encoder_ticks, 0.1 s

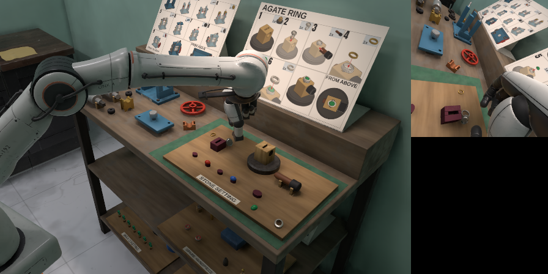R joints 41 42 57 14 85 -115, 682 -360 62, 7 -6 -100, 79 62 2, 26, tips 23 33 155, 24 99 157, 9 62 105, -14 57 93, -30 55 85. Torso joints 355. Camera -127 -763 641, 70 44 -55, 53 -85 0
2511,2522,2696,2202,3021,744,26,23,33,155,24,99,157,9,62,105,-14,57,93,-30,55,85,355

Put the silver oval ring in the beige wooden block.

2505,2603,2588,2144,3129,722,26,23,33,155,23,99,156,8,62,105,-14,58,94,-30,55,85,355
